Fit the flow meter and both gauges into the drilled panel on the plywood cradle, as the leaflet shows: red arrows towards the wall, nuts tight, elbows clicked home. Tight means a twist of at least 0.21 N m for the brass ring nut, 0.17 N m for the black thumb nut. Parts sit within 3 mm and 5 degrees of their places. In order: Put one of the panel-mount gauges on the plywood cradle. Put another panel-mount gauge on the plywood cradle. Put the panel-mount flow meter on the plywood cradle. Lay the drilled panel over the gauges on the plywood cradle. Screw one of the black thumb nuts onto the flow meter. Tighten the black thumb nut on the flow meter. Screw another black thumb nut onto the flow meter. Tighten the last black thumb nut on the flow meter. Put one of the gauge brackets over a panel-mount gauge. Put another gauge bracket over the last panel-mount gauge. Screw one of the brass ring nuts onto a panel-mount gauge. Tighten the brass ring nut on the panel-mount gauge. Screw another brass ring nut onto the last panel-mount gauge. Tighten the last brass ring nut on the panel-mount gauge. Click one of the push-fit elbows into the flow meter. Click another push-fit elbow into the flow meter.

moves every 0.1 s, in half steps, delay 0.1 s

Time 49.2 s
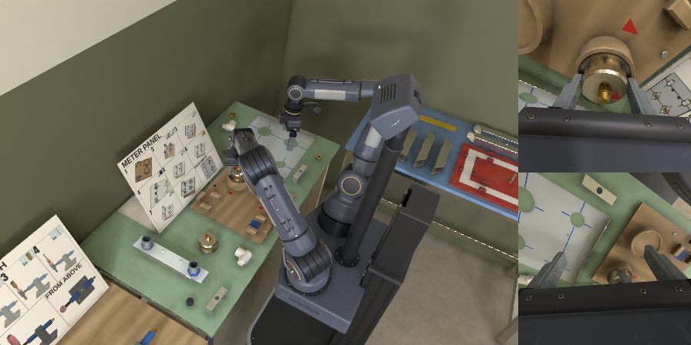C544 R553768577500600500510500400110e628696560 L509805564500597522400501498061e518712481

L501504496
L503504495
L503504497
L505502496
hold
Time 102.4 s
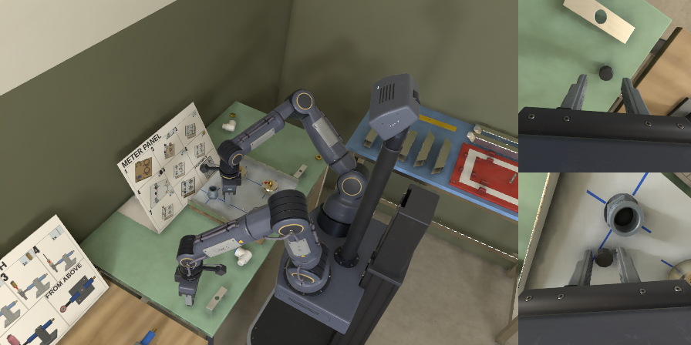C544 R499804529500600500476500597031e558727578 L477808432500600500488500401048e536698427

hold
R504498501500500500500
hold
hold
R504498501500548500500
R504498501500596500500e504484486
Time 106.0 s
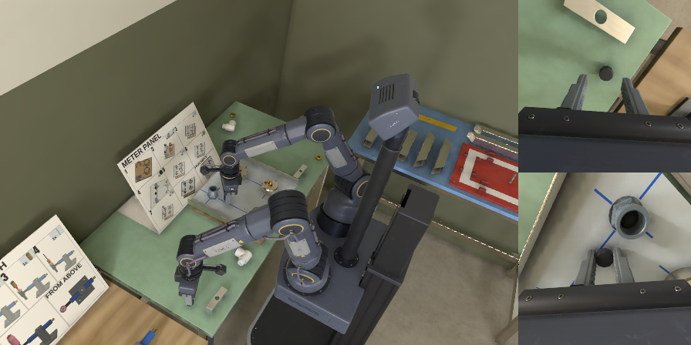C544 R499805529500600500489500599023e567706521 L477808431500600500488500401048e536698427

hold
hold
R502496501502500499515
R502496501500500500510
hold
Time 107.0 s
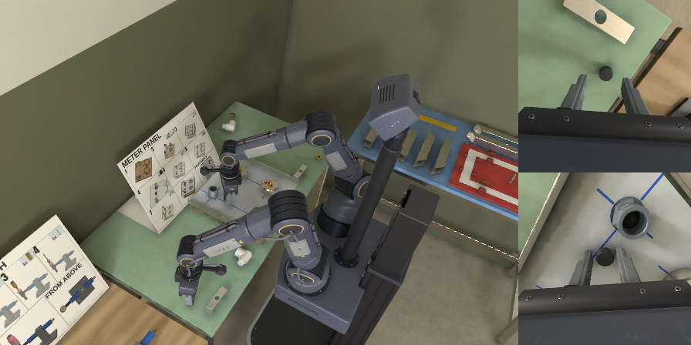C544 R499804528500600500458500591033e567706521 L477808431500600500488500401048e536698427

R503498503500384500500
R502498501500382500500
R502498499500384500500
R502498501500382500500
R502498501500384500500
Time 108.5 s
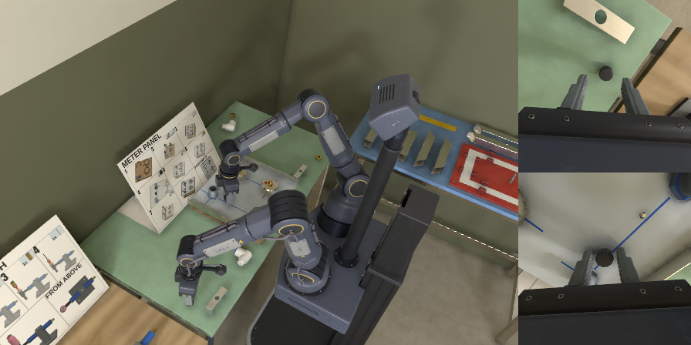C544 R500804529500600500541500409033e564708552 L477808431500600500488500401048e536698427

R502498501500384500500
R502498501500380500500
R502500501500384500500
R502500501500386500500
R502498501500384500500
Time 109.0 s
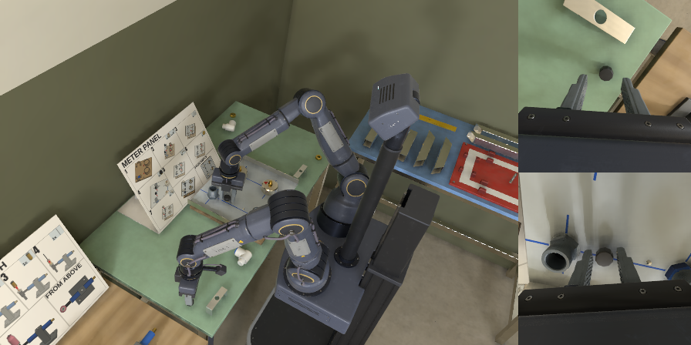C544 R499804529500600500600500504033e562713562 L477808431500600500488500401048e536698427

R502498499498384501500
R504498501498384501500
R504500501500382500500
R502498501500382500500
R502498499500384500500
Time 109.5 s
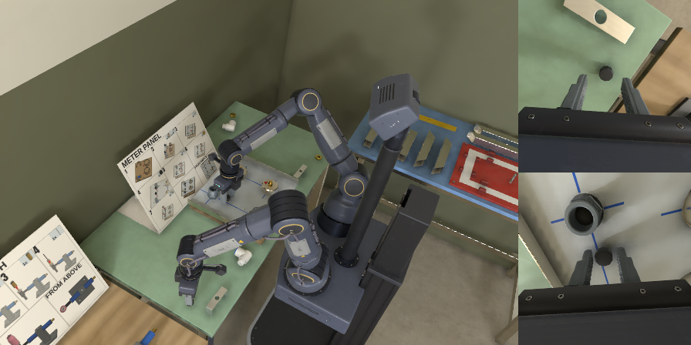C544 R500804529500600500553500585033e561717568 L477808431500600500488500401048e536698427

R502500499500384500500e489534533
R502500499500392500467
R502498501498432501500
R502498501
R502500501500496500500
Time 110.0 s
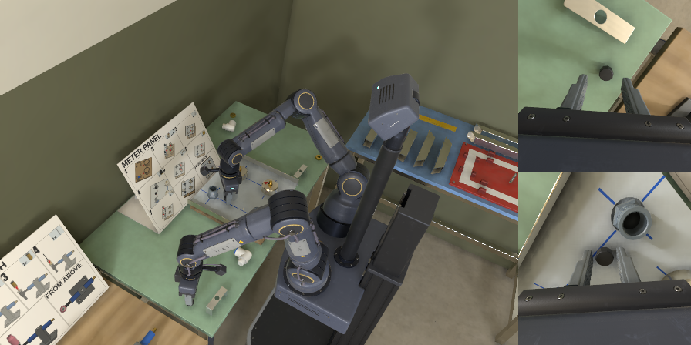C544 R499804529500600500472500596031e559724575 L477808432500600500488500401048e536698427

hold
hold
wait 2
R502498499500548500500
R502498499500596500500
R502498499500616500500
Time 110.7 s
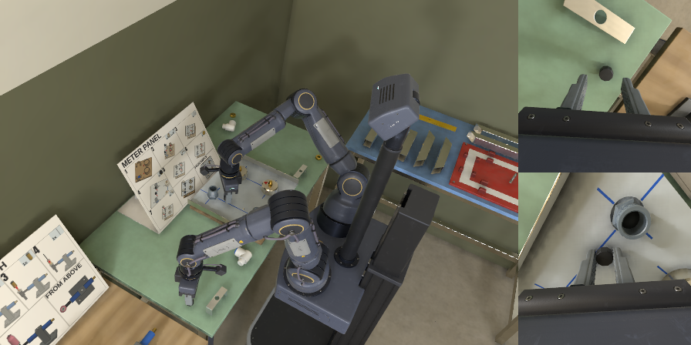C544 R499804529500600500495500600023e560722573 L477808432500600500488500401048e536698427

R502498501500618500500
R502498501502618499500
R502498501502616499500
R502498501502618499500
R502498501502620499500
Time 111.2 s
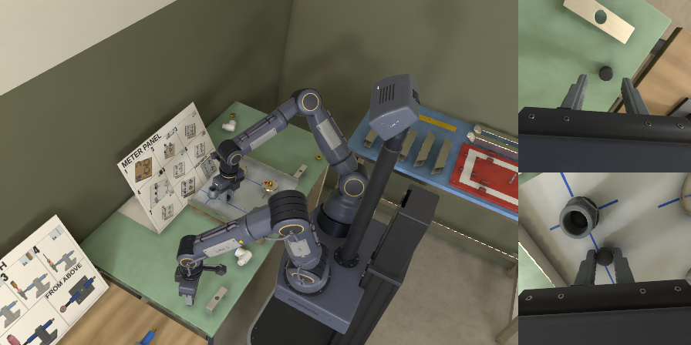C544 R499804528500600499585500553023e562715566 L477808431500600500488500401048e536698427

R502498501502618499500
R502498501502616499500
R504498501502618499500
R504498501500616500500
R504498501500614500500e503488476
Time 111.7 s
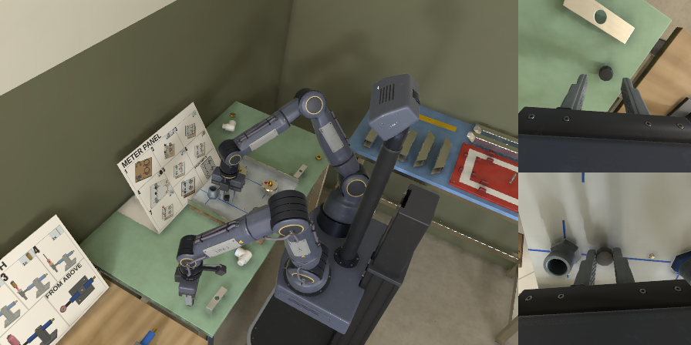C544 R499804528500600500586500449023e564710557 L476808431500600500488500401048e536698427

R504498501500618500500
R504498501500618500500
R504498501500616500500
R504498501500618500500
R504498501499618498500
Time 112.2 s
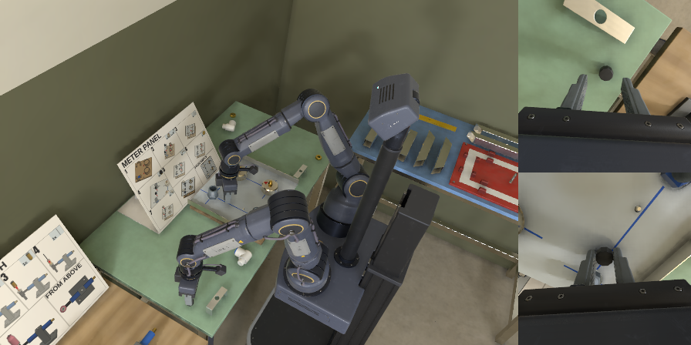C544 R499804529500600500496500400023e565707549 L477808431500600500488500401048e536698427

R504498501499616498500
R504498501500618500500
R504498501500618500500
R504498499500620500500
R504498499500618500500
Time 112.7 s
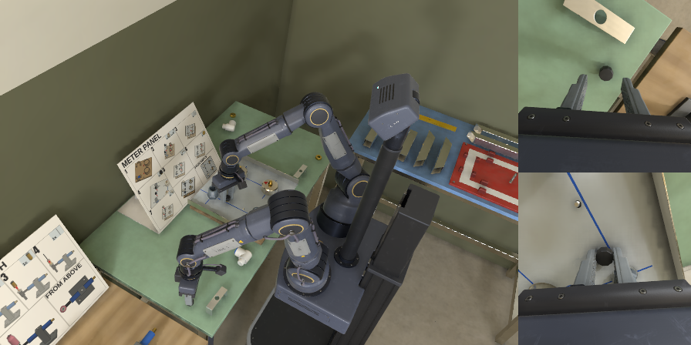C544 R499804529500600500410500457023e566705539 L477808431500600500488500401048e536698427

R504498499500614500500
R504498499500616500500
R504498499500618500500
R504496499500618500500
R504496499500616500500
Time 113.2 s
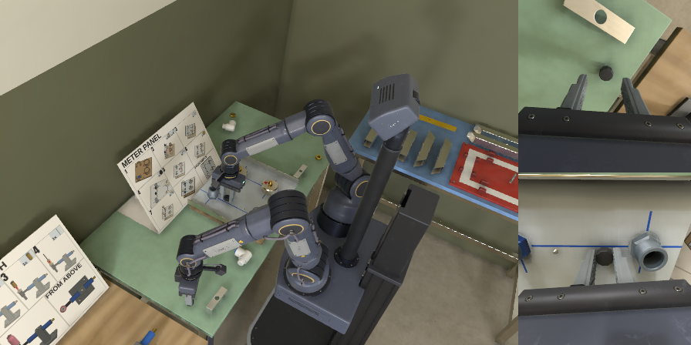C544 R499804529500600500419500559023e567705528 L477808431500600500488500401048e536698427

R502496499500616500500
R502498499500608500500e499514442
R502496499500568500500
R502496499500526500500
hold
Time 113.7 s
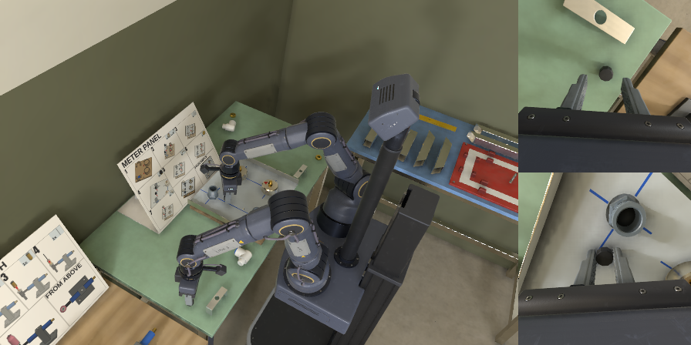C544 R499804529500600500491500600023e567707517 L477808431500600500488500401048e536698427

hold
R502496501500500500515
R502496501500500500510
hold
hold
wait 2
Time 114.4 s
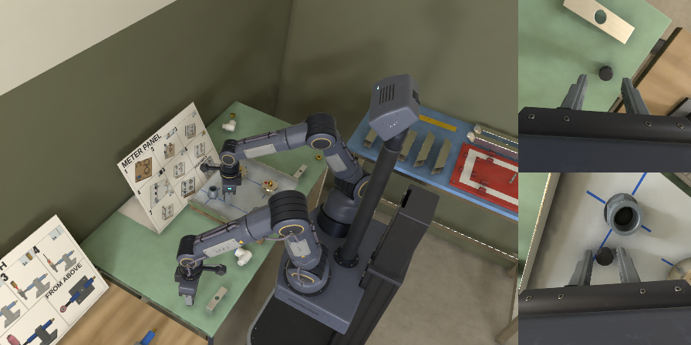C544 R499804529500600500491500600033e567707517 L477808431500600500488500401048e536698427

R502500501500492500500
R502500501500452500500
R502500501500408500500
R502498501500386500500
R502498501500384500500
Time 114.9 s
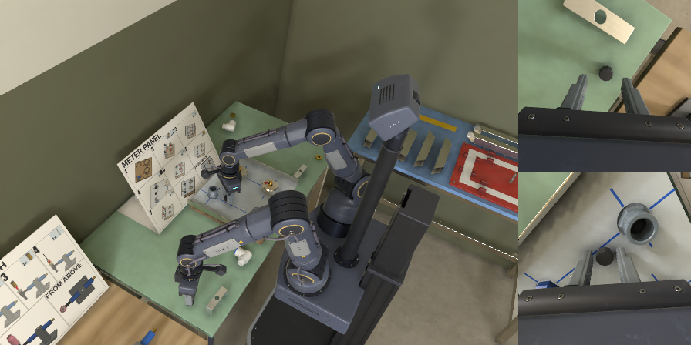C544 R499804529500600500440500580033e567705524 L477808431500600500488500401048e536698427

R502498499500382500500
R504500501500384500500
R502498501498386501500
R502498501498382501500
R502498501500384500500
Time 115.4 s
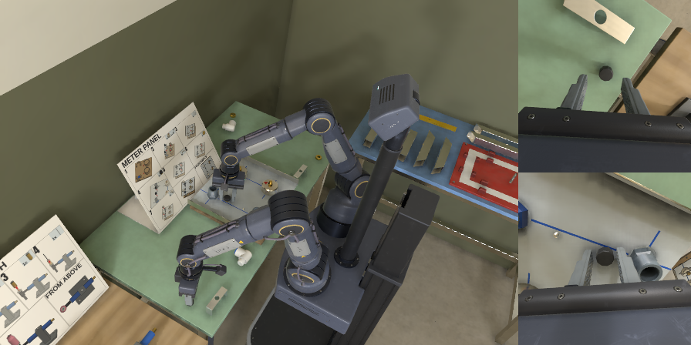C544 R499804529500600500401500485033e566705536 L477808431500600500488500401048e536698427

R504500499500382500500
R502500499500382500500
R502500501500384500500
R502498501500384500500
R504498501500382500500
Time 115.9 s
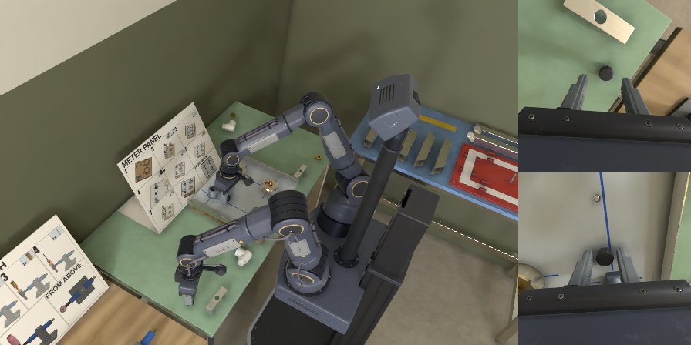C544 R499804529500600500457500410033e566706544 L477808431500600500488500401048e536698427

R502498501500382500500
R502500501500382500500
R502500499500384500500
R502500499500382500500
R502498501500384500500
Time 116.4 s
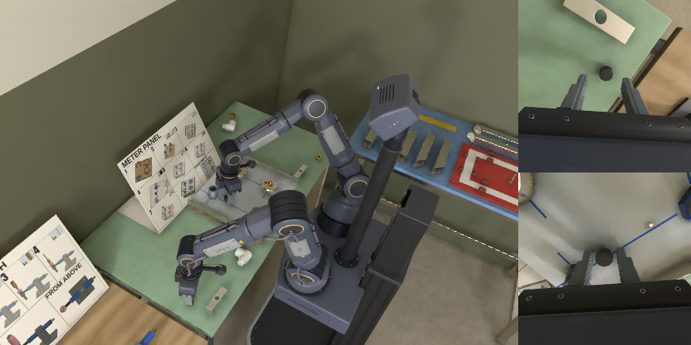C544 R499804529500600500559500419033e564709553 L477808431500600500488500401048e536698427

R502498501500384500500
R502500501500384500500
R502500501500380500500
R504500501500382500500
R502500499500382500500
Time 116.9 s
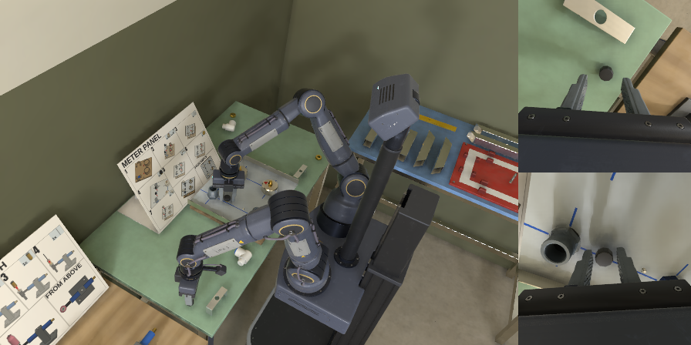C544 R499804529500600500597500524033e562714564 L477808431500600500488500401048e536698427

R502500499500382500500
R502498501500382500500
R502498501500384500500
R502498501500384500500
R502500501500382500500
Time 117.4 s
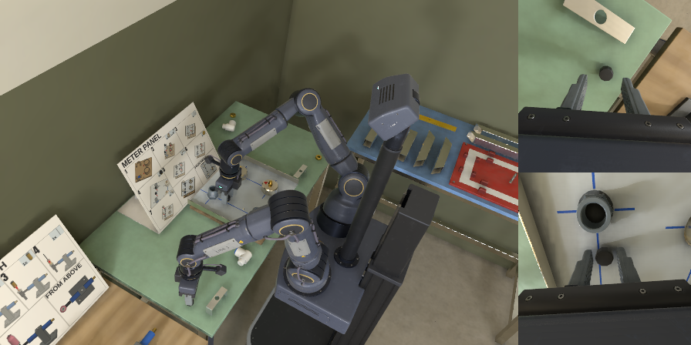C544 R499804529500600501524499597033e560720571 L477808431500600500488500401048e536698427

R502500499498392501467
R502500499500432500500
R502498501500472500500
hold
R504498501
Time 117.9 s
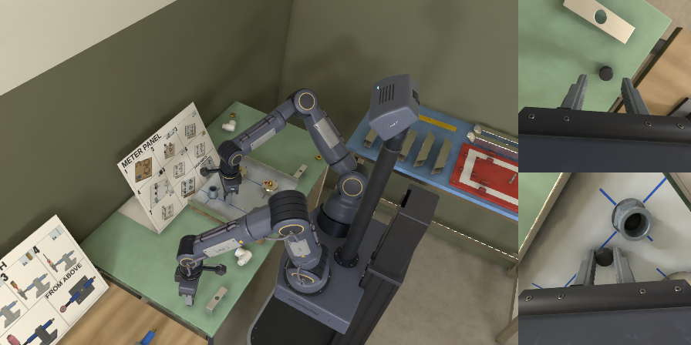C544 R499804529500600500472500596023e559723574 L477808431500600500488500401048e536698427

hold
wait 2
R504498501500548500500
R504498501500596500500
R504498501500618500500
R504498501500616500500
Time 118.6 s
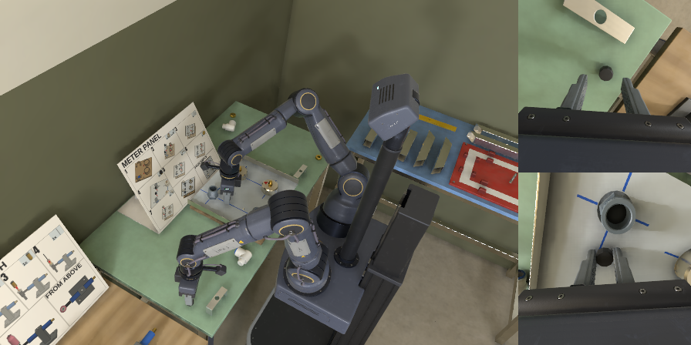C544 R499804529500600500515500599023e560720572 L477808431500600500488500401048e536698427

R504498501500620500500
R504498501500618500500
R504498501500618500500
R504498501500618500500
R504498501500618500500
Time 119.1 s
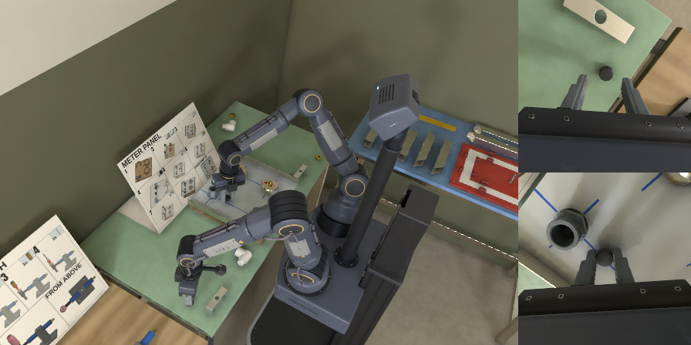C544 R499804529500600500595500532023e562714564 L477808431500600500488500401048e536698427

R504498501500616500500
R504498501500616500500
R504498501500620500500
R504498501500620500500
R504498501500620500500
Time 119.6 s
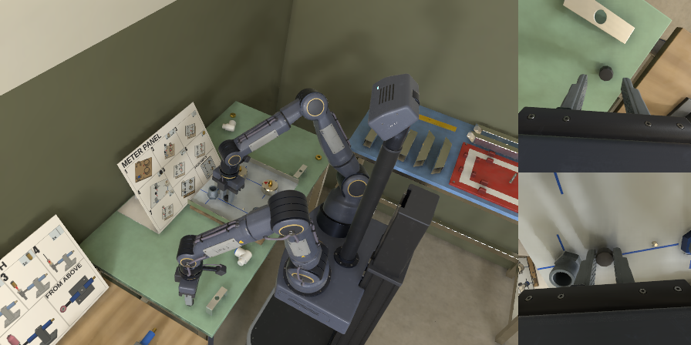C544 R499804529500600500565500424023e564709554 L477808431500600500488500401048e536698427

R504498501500616500500
R504498501500618500500
R504498501500620500500
R504496501499620498500
R504496501499618498500
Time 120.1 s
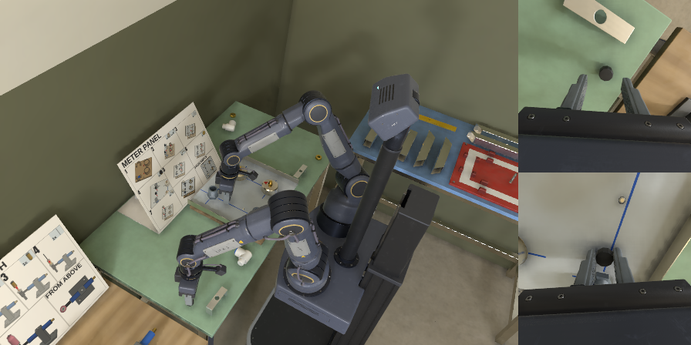C544 R499805529500600500465500406023e565706545 L477808431500600500488500401048e536698427

R504496501500620500500
R504496501500618500500
R504496501500616500500
R504496501500618500500
R504496501502616499500
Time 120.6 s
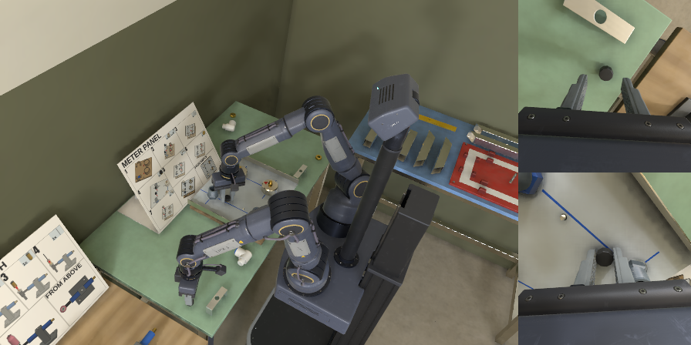C544 R499805529500600500401500487023e566705534 L477808431500600500488500401048e536698427

R504496501502618499500
R504496501500618500500
R504496501500620500500
R504496501500620500500
R504496501500618500500
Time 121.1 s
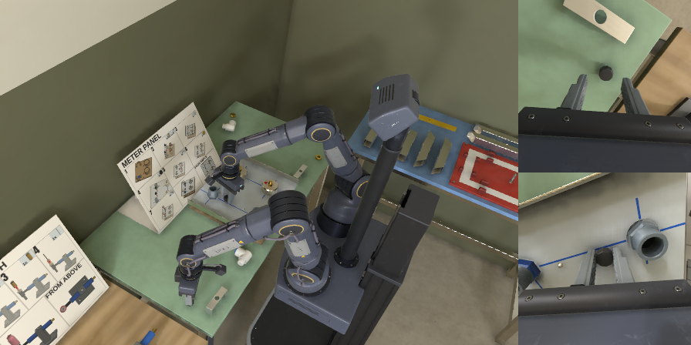C544 R499805529499600500442500581023e567706522 L477808431500600500488500401048e536698427

R504496501499610498500
R504496501499570498500
hold
R504496501500504500500
hold
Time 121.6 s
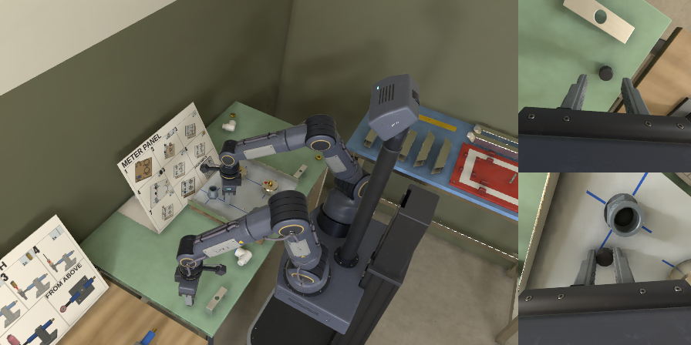C544 R499805529500600500491500600023e567707516 L477808431500600500488500401048e536698427

R504496501500500500515
R504496501500500500510
hold
hold
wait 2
R501500502500492500500
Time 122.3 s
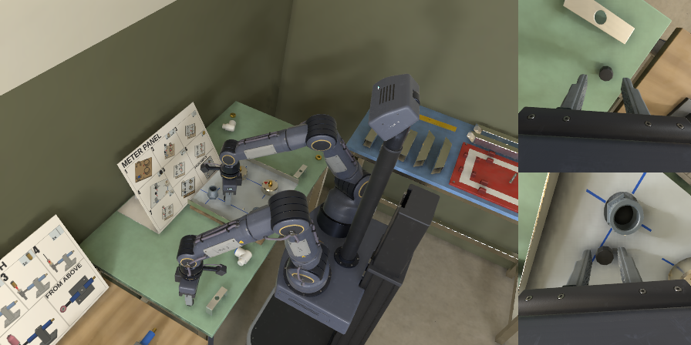C544 R500804529500600500491500600033e567707516 L477808431500600500488500401048e536698427

R502498501500452500500
R502498501500408500500
R502498501500388500500
R502498499500382500500
R502498499500384500500
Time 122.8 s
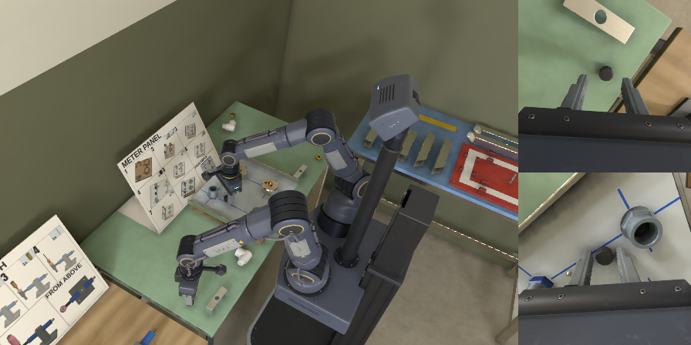C544 R500804529500600500431500573033e567705525 L477808432500600500488500401048e536698427

R502498499500384500500
R502498501498384501500
R502498501498384501500
R502500501500382500500
R502500499500384500500
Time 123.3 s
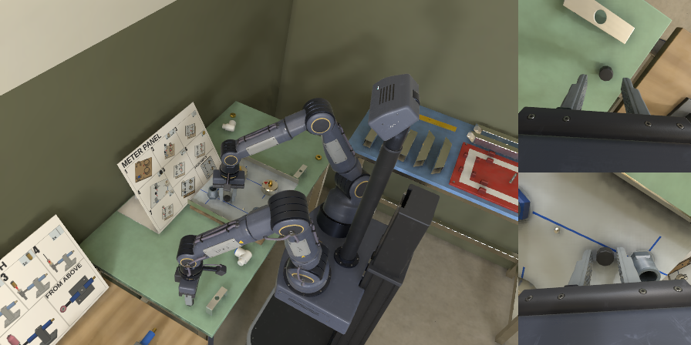C544 R499804529500600500403500474033e566705537 L477808431500600500488500401048e536698427

R502498499500384500500
R502498501500382500500
R504498501500382500500
R504498501500384500500
R502498501500382500500
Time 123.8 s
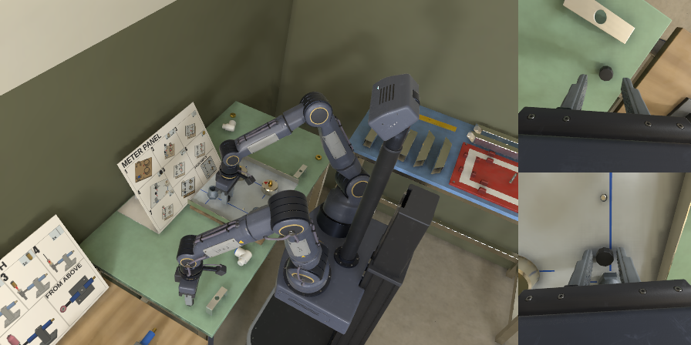C544 R500804528500600500478500403033e565706547 L477808431500600500488500401048e536698427

R502500501500384500500
R502500501500382500500
R502500499500384500500
R502498499500386500500
R502498501500382500500
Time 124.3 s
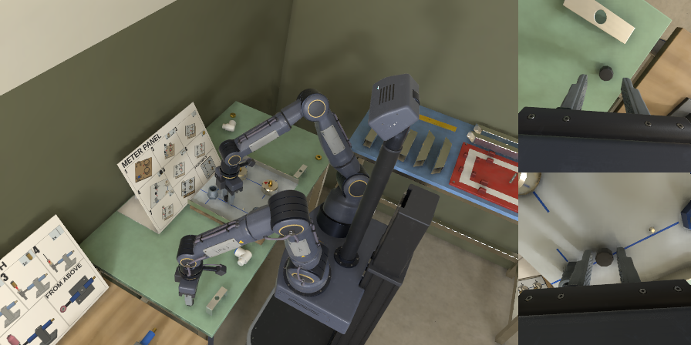C544 R499804528500600500575500434033e564710556 L477808431500600500488500401048e536698427

R502498501500382500500
R502500499500382500500
R502500499500380500500
R502498501500384500500
R502498501500384500500
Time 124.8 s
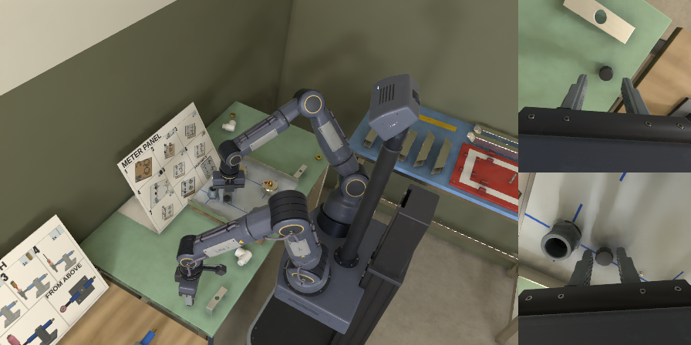C544 R499804528500600500593500536033e562715565 L477808431500600500488500401048e536698427

R502500501500384500500
R502500501500384500500
R502498501500382500500
R504498499500384500500
R502500499500390500467
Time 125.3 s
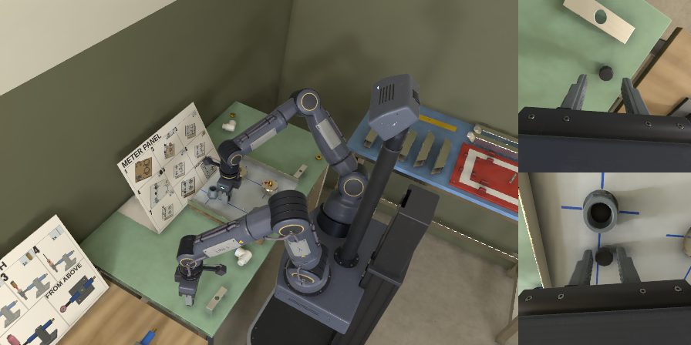C544 R499804529500600500513499599033e560720572 L477808431500600500488500401048e536698427

R502500501500432500500
R502498501498474501500
hold
hold
hold
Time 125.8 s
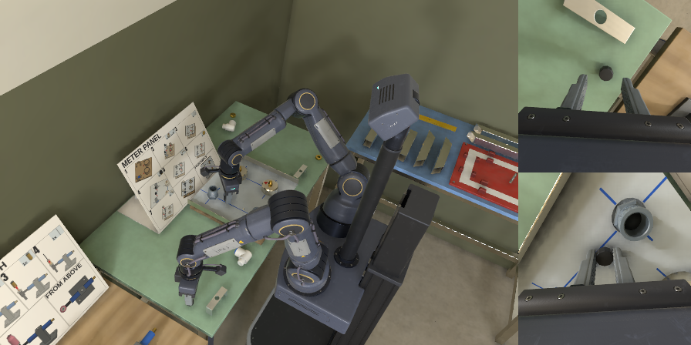C544 R499804529500600500472500596023e560722574 L477808431500600500488500401048e536698427

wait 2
R502498499500548500500
R502498499500596500500
R502498501500616500500
R502498501500618500500
R502498501500618500500
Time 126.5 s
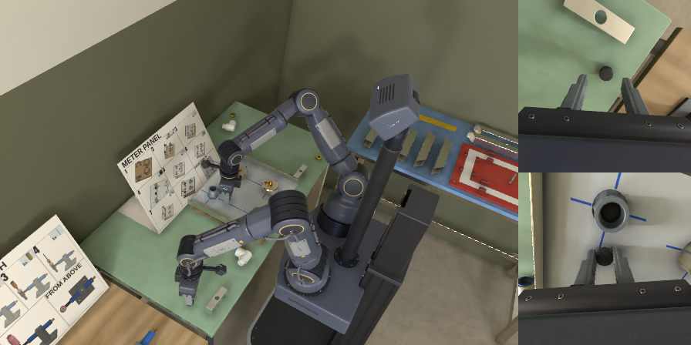C544 R499804529500600500537500593023e561718568 L477808431500600500488500401048e536698427

R502498501500620500500
R502498501500620500500
R502498501502620499500
R502498501502620499500
R504498501500618500500
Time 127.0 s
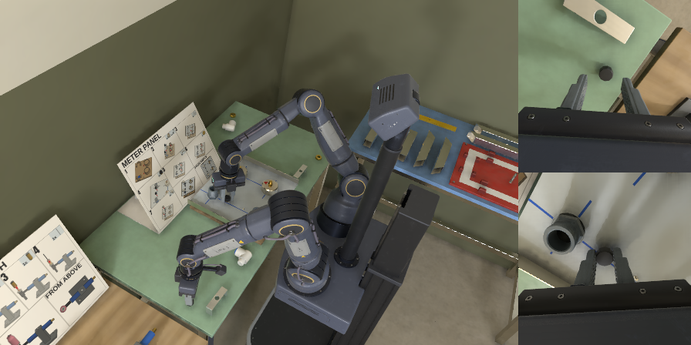C544 R499804528500600500598500520023e562713562 L477808431500600500488500401048e536698427

R504498501500616500500
R504498501500620500500
R504498501502620499500
R504498501502618499500
R504496501500618500500
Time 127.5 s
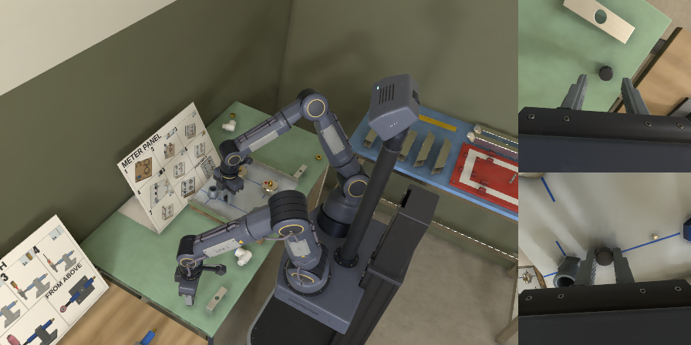C544 R499805529500600500555500416023e564708551 L476808431500600500488500401048e536698427

R504496501500620500500
R504496501500620500500
R504496501500620500500
R504496501500620500500
R504496501500616500500
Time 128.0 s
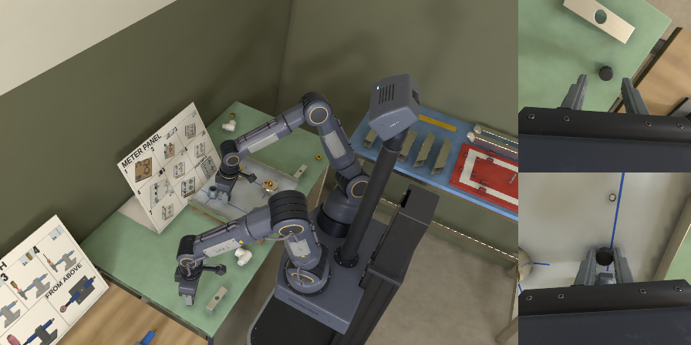C544 R499805529500600500451500413023e566705542 L477808431500600500488500401048e536698427

R504496501500620500500
R504496499500618500500
R504496499500618500500
R504496499500612500500
R504496499500594500500
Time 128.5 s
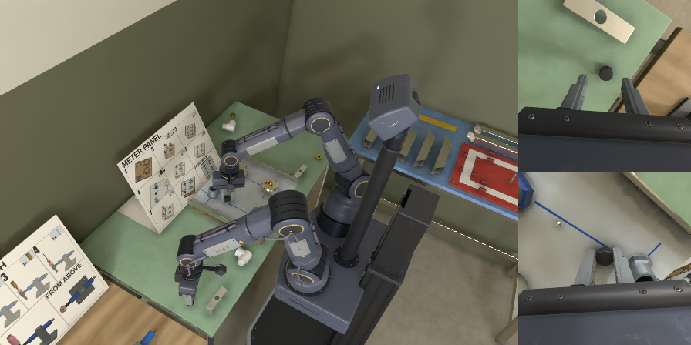C544 R499805529500600500400500503023e567705531 L477808432500600500488500401048e536698427

R504496499500574500500
R504496499500566500500
R504496499500558500500
R504496499500538500500
hold
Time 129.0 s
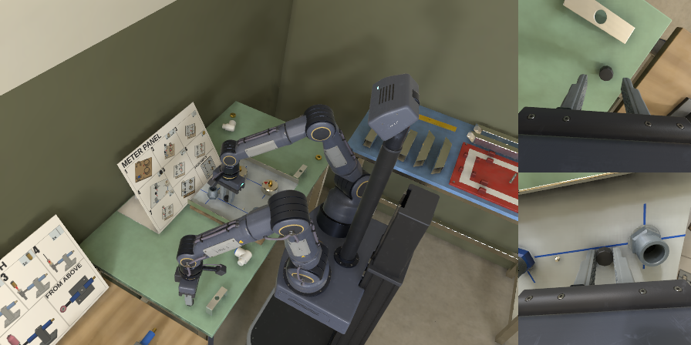C544 R499805529500600500421500562023e567705525 L476808431500600500488500401048e536698427

R504496501
hold
hold
R504496501500516500500
R504496501500530500500
R504496501500524500500
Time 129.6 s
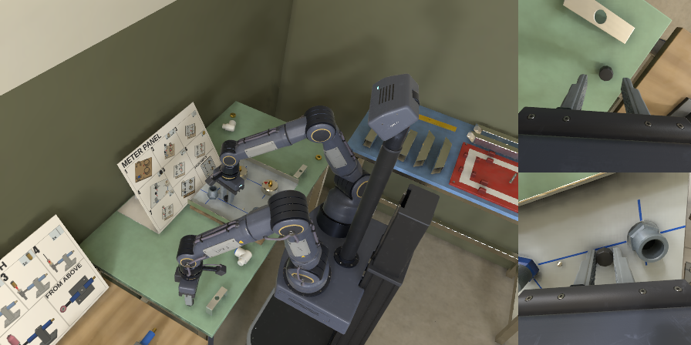C544 R499805529500600500428500569023e567705523 L477808431500600500488500401048e536698427

hold
hold
R504496501499516498500
R504496501499528498500
R504496501500524500500
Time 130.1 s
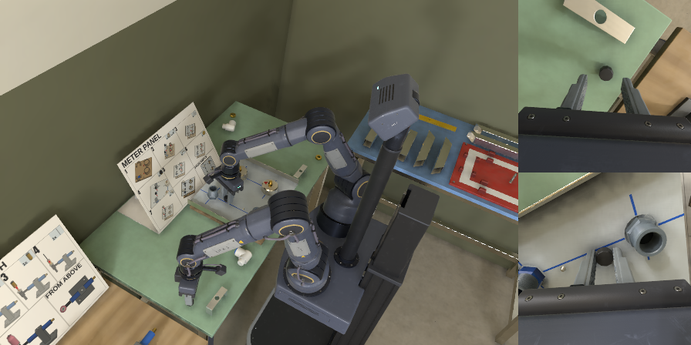C544 R499805529500600500435500576023e567706522 L477808431500600500488500401048e536698427

hold
hold
R502498499500502500515
hold
hold
hold
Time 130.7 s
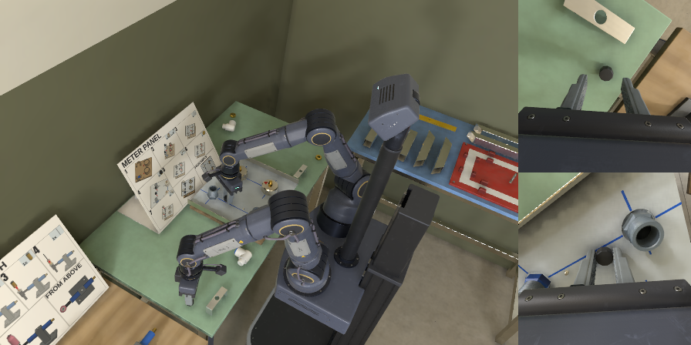C544 R499804529500600500443500583023e567706521 L477808431500600500488500401048e536698427

hold
hold
R502494501 L502502501
R502476501 L499520498
R507456504500496500500 L497542497
